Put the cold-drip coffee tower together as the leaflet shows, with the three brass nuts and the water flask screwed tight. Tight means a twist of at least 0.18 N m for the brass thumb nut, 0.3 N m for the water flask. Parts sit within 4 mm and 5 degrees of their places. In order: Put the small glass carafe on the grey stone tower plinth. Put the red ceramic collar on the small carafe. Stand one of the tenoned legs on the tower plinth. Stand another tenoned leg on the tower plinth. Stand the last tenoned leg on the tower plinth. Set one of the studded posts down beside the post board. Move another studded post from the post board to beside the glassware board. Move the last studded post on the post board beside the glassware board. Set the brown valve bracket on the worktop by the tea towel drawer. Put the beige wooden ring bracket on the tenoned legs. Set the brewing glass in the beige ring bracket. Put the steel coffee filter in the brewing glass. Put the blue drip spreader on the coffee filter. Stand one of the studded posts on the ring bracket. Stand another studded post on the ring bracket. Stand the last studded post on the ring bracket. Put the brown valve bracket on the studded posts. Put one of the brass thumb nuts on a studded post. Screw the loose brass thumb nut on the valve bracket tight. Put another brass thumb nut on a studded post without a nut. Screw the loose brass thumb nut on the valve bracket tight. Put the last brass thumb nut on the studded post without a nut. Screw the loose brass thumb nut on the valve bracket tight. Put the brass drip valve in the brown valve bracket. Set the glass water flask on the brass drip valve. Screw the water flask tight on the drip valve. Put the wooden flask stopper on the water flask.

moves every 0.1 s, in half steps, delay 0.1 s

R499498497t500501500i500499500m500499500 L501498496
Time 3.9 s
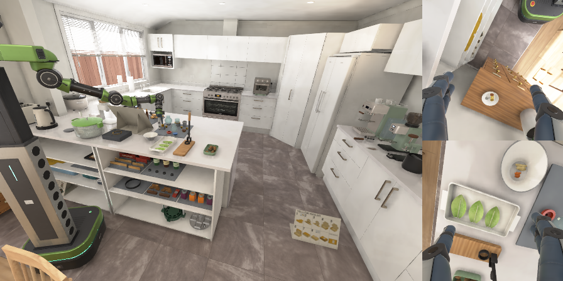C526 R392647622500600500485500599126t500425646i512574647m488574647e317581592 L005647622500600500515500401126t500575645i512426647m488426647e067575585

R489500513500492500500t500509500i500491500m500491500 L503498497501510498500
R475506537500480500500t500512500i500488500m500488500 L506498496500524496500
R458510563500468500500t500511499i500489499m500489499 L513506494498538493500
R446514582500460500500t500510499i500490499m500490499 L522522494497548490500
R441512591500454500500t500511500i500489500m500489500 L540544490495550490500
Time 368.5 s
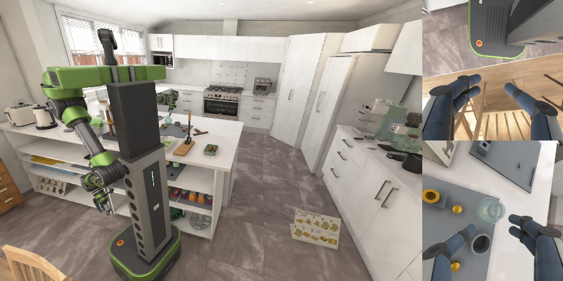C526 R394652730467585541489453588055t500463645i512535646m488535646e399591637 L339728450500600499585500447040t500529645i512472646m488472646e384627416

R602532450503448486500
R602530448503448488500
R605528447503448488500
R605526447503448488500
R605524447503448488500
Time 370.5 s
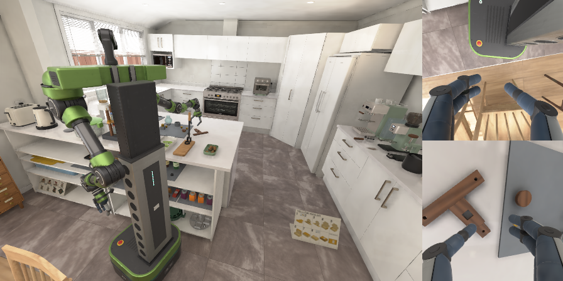C526 R465669699473596497404473503055t500463645i512535646m488535646e425605623 L340728450500600499585500447040t500529645i512472646m488472646e384627416

hold
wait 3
R495498496
R493496495
hold
hold
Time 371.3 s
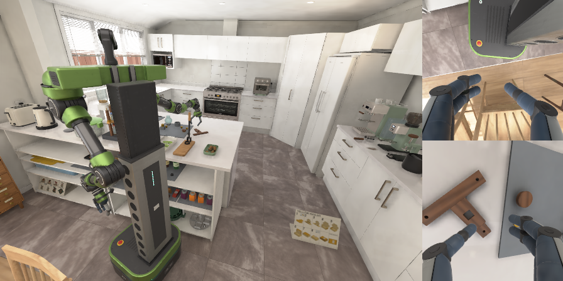C526 R465669698473596496404473502055t500463645i512535646m488535646e425605623 L340728450500600499585500447040t500529645i512472646m488472646e384627416

hold
hold
R516504491503486493500
R536510486505470487500
R547516480505458481500
R549520480506454479500
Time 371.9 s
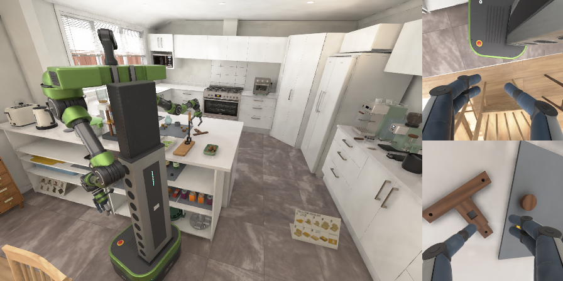C526 R467670697477597495403477494055t500463645i512535646m488535646e424608622 L340728450500600499585500447040t500529645i512472646m488472646e384627416

R542524482509452478500
R536526484510454476500
R527526487511458477500
R517524490511464478500
R509518493508472484500
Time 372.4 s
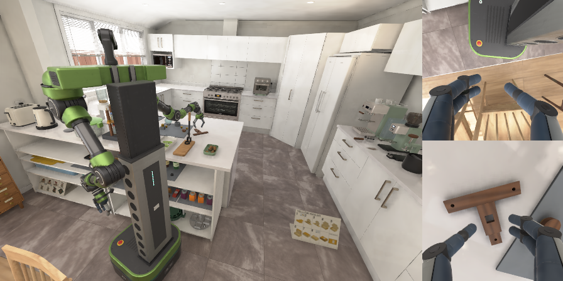C526 R476675694493600496407493463055t500463645i512535646m488535646e423619614 L340728450500600499585500447040t500529645i512472646m488472646e384627416

R504512495506480490500
R501508496505488493500
hold
R499504497503496499500
hold
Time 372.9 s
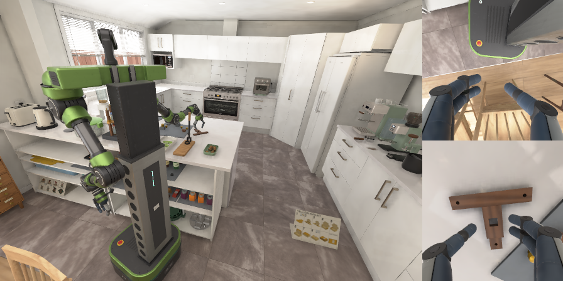C526 R477678694500600499412500453055t500463645i512535646m488535646e421625609 L340728450500600499585500447040t500529645i512472646m488472646e384627416

hold
hold
hold
R496516500500498500500
R492532503
R492546503500496500500
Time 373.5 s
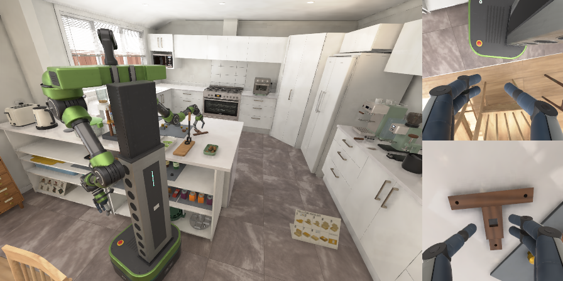C526 R477679694500600500412500452055t500463645i512535646m488535646e420625609 L340728450500600499585500447040t500529645i512472646m488472646e384627416

R495548502
R498542499
R498534499
R499522497
hold
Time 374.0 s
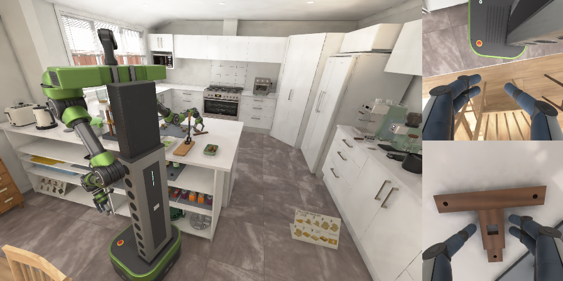C526 R476688694500600500413500450055t500463645i512535646m488535646e420625609 L340728450500600499585500447040t500529645i512472646m488472646e384627416

hold
Rt500504500i500496500m500496500
Ri500495500m500495500
Rt500505500i500495500m500495500
Rt500504500i500495500m500495500
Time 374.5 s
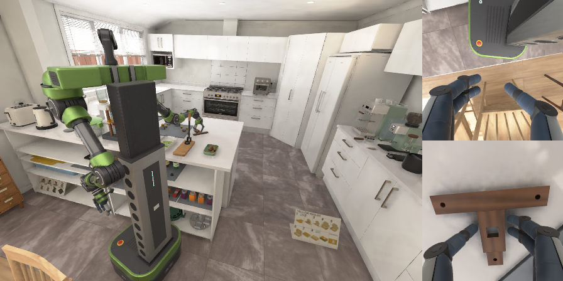C526 R476689694500600500413500450048t500467645i512532646m488532647e420625609 L340728450500600499585500447040t500529645i512472646m488472646e384627416

Rt500504500i500495500m500495500
Rt500504500m500496500
Rt500507499i500495499m500495499
Rt500518494i500486496m500486496
Rt500527489i500479493m500479493
Rt500523491i500481494m500481494
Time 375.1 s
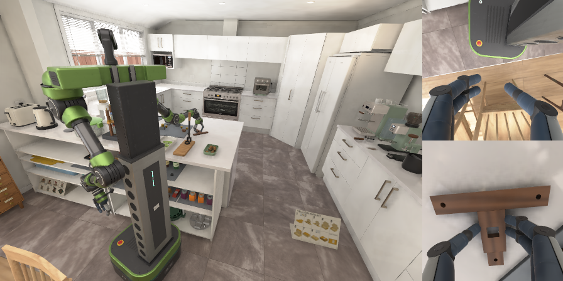C526 R476689694500600500413500450039t500472644i512528646m488528646e420625609 L340728450500600499585500447040t500529645i512472646m488472646e384627416

Rt500522493
Rt500520494i500481495m500481495
R499494497t500524492i500478494m500479494
R499480497t500528489i500475492m500475492
R499462497t500529488
R501450498
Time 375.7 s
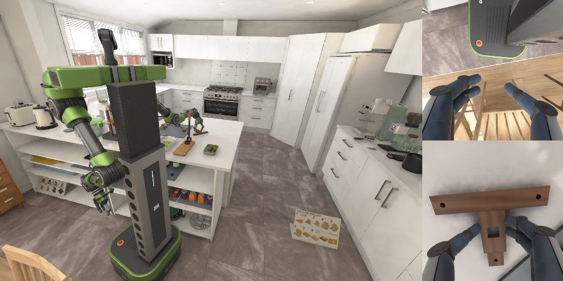C526 R476688694500600500413500450038t500472644i512527646m488527646e420625609 L340728450500600499585500447040t500529645i512472646m488472646e384627416

R501448498
R501460498
hold
hold
hold
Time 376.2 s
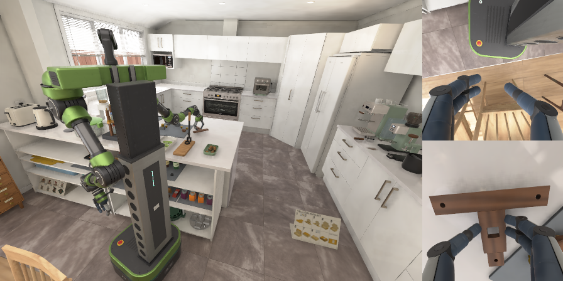C526 R476681694500600500413500450038t500473644i512527646m488527646e420625609 L340728450500600499585500447040t500529645i512472646m488472646e384627416

R498496499
hold
R498494499500504500500
R493482502498516506500
R488468504496530511500
R479458511496540516500
